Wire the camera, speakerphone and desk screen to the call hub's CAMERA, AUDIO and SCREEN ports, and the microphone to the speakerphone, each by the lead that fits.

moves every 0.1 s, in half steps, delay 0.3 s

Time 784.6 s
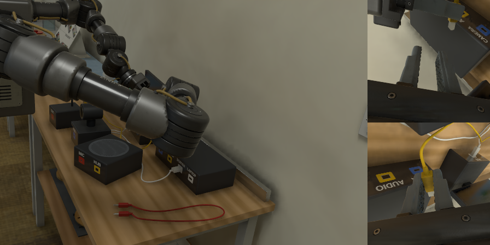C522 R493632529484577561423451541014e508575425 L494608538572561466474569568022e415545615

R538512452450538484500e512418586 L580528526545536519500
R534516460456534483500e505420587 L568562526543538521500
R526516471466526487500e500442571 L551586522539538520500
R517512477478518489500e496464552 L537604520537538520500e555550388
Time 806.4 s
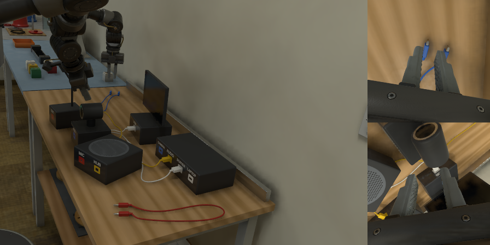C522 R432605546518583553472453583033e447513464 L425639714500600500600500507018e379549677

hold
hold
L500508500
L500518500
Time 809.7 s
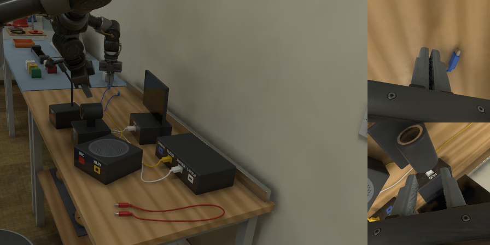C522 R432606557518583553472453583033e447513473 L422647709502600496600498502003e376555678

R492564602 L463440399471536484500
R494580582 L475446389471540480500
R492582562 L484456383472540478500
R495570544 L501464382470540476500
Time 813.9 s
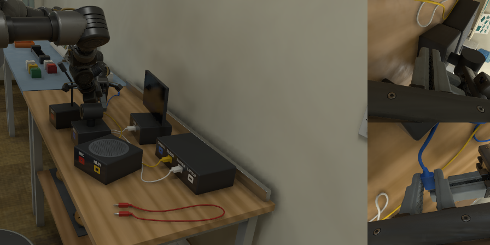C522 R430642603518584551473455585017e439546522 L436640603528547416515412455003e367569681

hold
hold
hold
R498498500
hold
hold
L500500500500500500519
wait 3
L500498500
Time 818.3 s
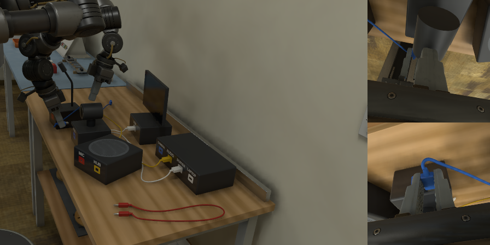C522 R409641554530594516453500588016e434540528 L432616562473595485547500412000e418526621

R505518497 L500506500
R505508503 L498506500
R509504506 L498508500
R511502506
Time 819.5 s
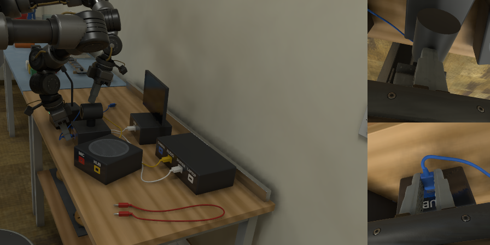C522 R415651551530594516453500588016e439549522 L432618562473595485547500412000e418528621

hold
R507500504
hold
hold
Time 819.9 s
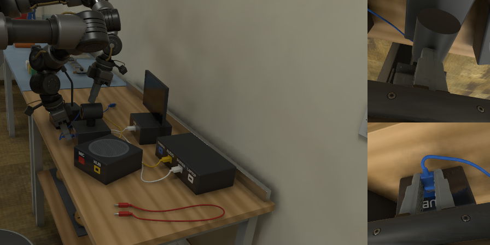C522 R415651551530594516453500588016e439549522 L432618562473595485548500412000e418528621

hold
R509502506 L498510500
R513502509
R516502509 L498512500
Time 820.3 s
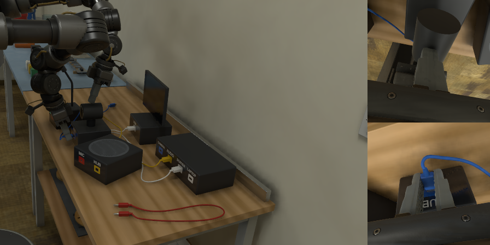C522 R415651552530594515453500588016e439549521 L432618562473595485548500412000e418528621

R518502510
hold
hold
R509502504
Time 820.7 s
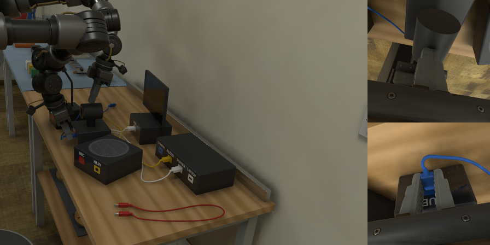C522 R416651552529594515453500588016e440549520 L432618562474595485548500412000e418528621

R505504503
R504504503
R502502502
hold
hold
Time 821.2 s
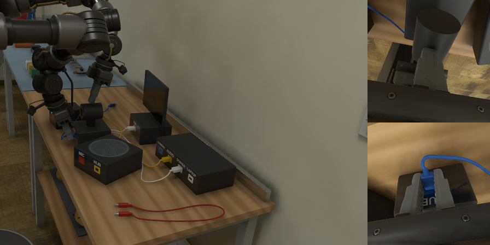C522 R416651552530594516453500588016e440549520 L432618562473595485548500412000e418528621

R502500500 L502500500500500500500
hold
hold
hold
hold
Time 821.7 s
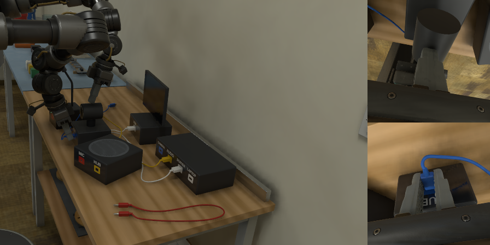C522 R416651552530594516453500588016e440549521 L432618562473595485547500412000e418528621

R500500500
hold
hold
hold
R500500500500500500515 L500500500500500500522
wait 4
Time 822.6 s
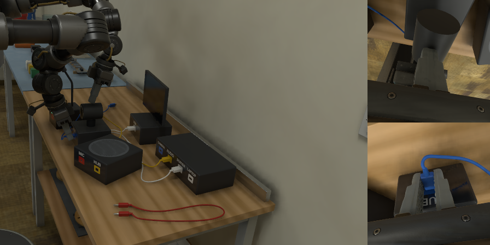C522 R416651552530594516453500588016e440549521 L432618562473595485547500412000e418528621

hold
R498496500 L500498500
R495480497 L498486502
R489460494502504500500 L494470509500502500500
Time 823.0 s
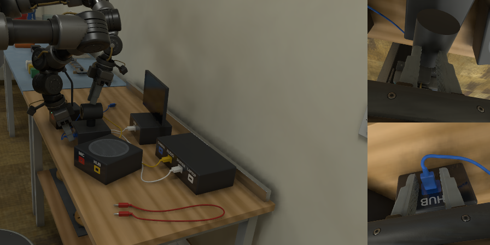C522 R416651552530594516453500588031e440549521 L432618562473595485548500412022e418528621

R485438493509522504500 L482460541500510498500
R480424496518544512500 L468460577499518494500
R484420501525564519500 L459472602496524489500
R489426504526574522500 L458488610496530489500
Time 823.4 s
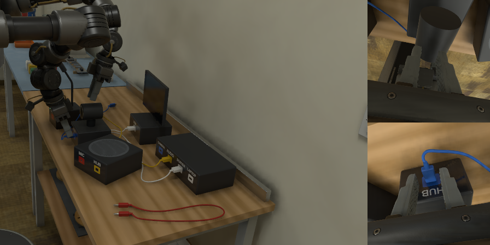C522 R415645551530594516455499589031e439545521 L431614563473595485546500411022e417526622

R495432505528580524500 L459498614498534487500e437478592
R501434506528582526500 L460498619499536485500e429478590
R502440511527584528500 L463500617499538485500e426486587
R503444515527584530500 L465504615500540488500e427494581
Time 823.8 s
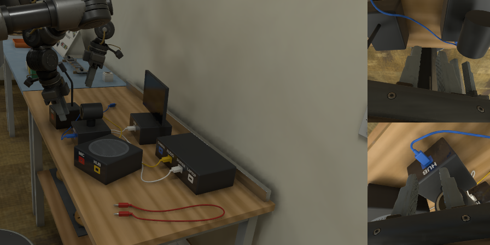C522 R412628552526594520502479598031e440531517 L423609585478597488528495404022e408519639

R506452524526584532500 L467514614500542488500e426504575
R512458531524586531500 L470520612501542486500
R515466538522586533500e508486469 L468532610503542486500
R519470540522586535500e509494473 L466544611504540489500
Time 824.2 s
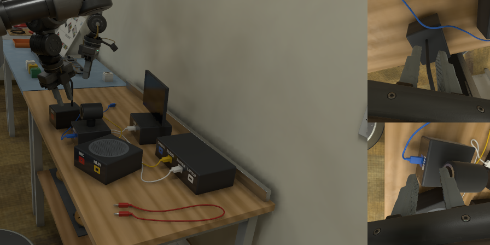C522 R412616554520595525562468572031e441521508 L415610610486599492500492400022e393516658

R520478543522586535500 L465558607504538489500
R522484543519586536500 L464570601504534489500
R520488545517586538500 L466576589504530491500e427572551
R517488546517584540500 L472570578504524493500e437568539
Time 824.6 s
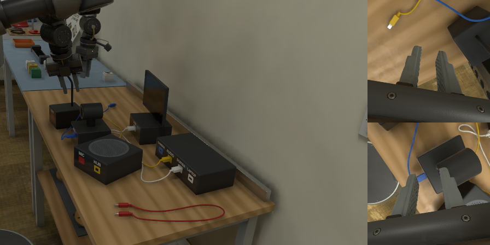C522 R416609562514594530597481515031e443518501 L409617633493600496470495405022e376521673

R517490546515584540500 L481560555503518495500e457558524
R520494545515586540500 L487550534503510496500e473548515
R520496545512584541500 L493532513502504498500e491530506
R521496547510584543500 L500516502e500514502
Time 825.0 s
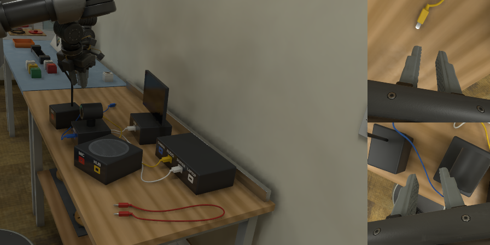C522 R420606572507594535588511453031e446522499 L402633652499600499451499413022e361535684

R520498545510584545500 L502506498
R518498544508584544500
R520498545505584546500
R519500547505582548500
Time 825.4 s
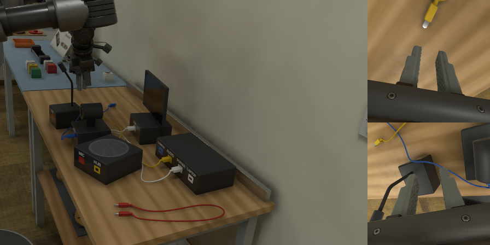C522 R424605582502592539537536414031e447529500 L401639654500600500448500415022e357542686

R521502547505582548500
R525502548502582549500
R525504548500582551500
R523506549498580551500
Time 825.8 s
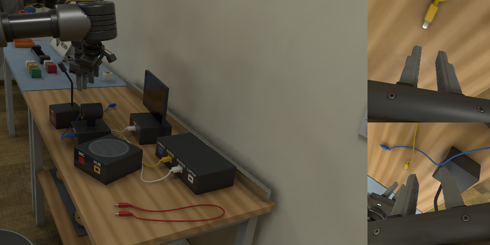C522 R428605591495590543469540414031e448537502 L401639654500600500448500415022e357542686

R523510549496578550500
R523510549496576550500
R524516552496576552500
R522524551494574552500
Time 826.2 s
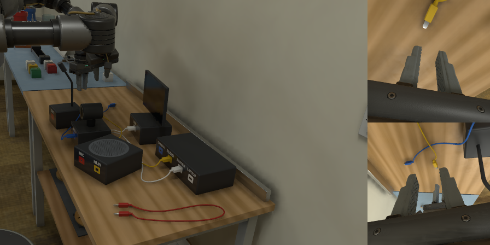C522 R434606602489587547415517450031e447546507 L401639654500600500448500415022e357542686

R519536547492572551500
R517546540492568549500
R513554529493560544500
R507556516493548535500
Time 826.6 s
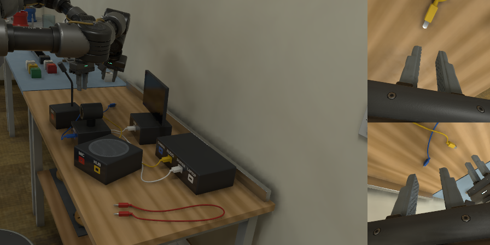C522 R438610612483584551402479502031e442554516 L401639654500600500448500415022e357542686

R503544507495534526500
R501532504497524518500
R501514504498512508500
R500504502
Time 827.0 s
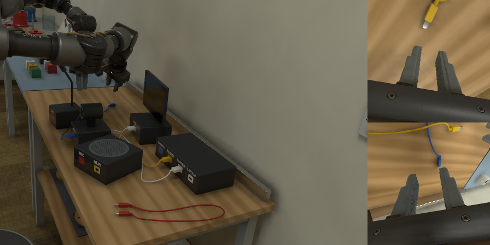C522 R441622618479582554422453541031e437564522 L401639654500600500448500415022e357542686

hold
hold
hold
hold
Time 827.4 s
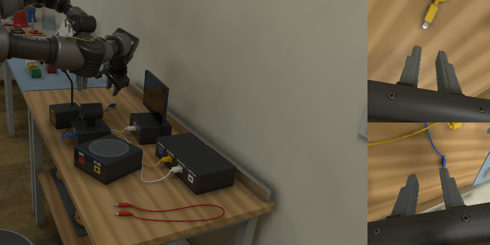C522 R441625618479581555428449547031e436567523 L401639654500600500448500415022e357542686

L502506500500502500500
L506512501500506500500
L512520502500512500500
L516526501500518500500
L516536501500522500500e517528495
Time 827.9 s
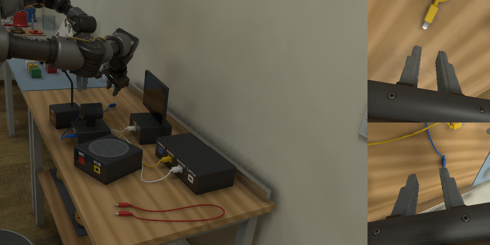C522 R441625618479581555428449547031e436567523 L401640654500600500447500415022e358542686

Re502494500 L514540503500524500500e515532495
L510542502500520500500
L508540500500514500500
L502538498
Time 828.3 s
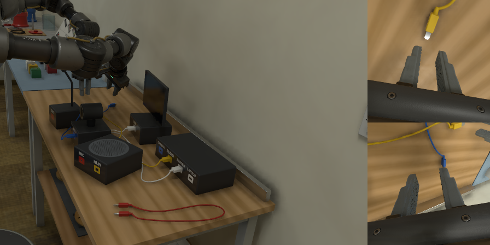C522 R441625618479581555428449547031e436567523 L404646655500600500436500423022e361545685

L502532498
L500522500
L500514500
hold
